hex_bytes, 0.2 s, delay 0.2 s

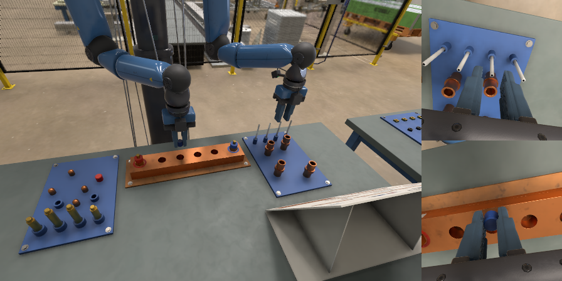R -79 468 531, -1 100 0, 96 1 26, 19. L 287 427 644, 0 100 0, 96 0 26, 26. Base. Camera 539, 3 65 76, 100 -5 0

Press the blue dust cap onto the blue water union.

792A5A7B8800800800E7E800800800800800800B96800800800
